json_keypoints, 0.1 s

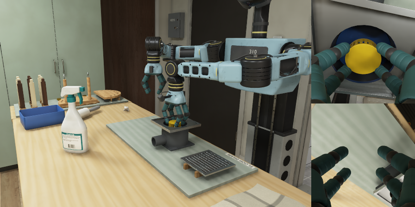R 423 -284 197, 1 2 -100, -71 71 1, 39, tips 18 -28 131, 19 28 131, -19 28 131, -19 -27 131. L 453 -57 111, 0 0 -100, 18 -98 0, 34, tips 19 25 130, 19 -25 130, -19 -25 130, -19 25 130. Base. Camera 1025 765 458, -49 -83 -26, -86 50 0
{"right": {"points": [422.5, -286.4, 316.5, 444.3, -305.2, 196.3, 402.3, -263.5, 196.8], "thumb": [18.1, -27.8, 131.3], "index": [18.6, 27.6, 130.8], "middle": [-18.6, 27.7, 131.3], "ring": [-18.6, -27.1, 131.2]}, "left": {"points": [452.3, -57.4, 230.8, 457.5, -83.7, 110.8, 448.0, -30.7, 110.9], "thumb": [19.2, 25.0, 129.9], "index": [18.6, -25.1, 130.3], "middle": [-18.6, -24.7, 130.2], "ring": [-18.6, 25.0, 130.5]}, "base": [0.0, 0.0, 0.000]}

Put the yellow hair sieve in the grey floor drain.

{"right": {"points": [422.5, -286.2, 316.6, 444.1, -305.0, 196.4, 402.4, -263.5, 196.8], "thumb": [18.0, -27.6, 131.3], "index": [18.6, 27.9, 130.8], "middle": [-18.6, 27.6, 131.4], "ring": [-18.6, -26.8, 131.2]}, "left": {"points": [451.5, -57.2, 217.3, 455.5, -76.2, 97.3, 448.6, -37.8, 97.3], "thumb": [18.6, 15.1, 127.2], "index": [18.6, -7.7, 124.8], "middle": [-18.6, -7.7, 124.8], "ring": [-18.6, 6.8, 124.9]}, "base": [0.1, -0.1, 0.000]}
